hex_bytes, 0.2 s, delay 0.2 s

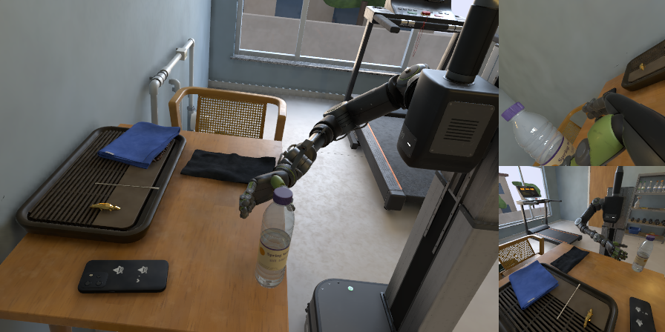R 86 497 649, 11 8 -99, -99 0 -11, 83, tips 16 -2 113, 25 100 110, 7 102 115, -11 100 111, -29 98 91. Camera 621, 5 52 85, 100 -9 0

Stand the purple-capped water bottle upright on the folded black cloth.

7FF7F28AB800800800000800800800800800800800800800800800800800800800
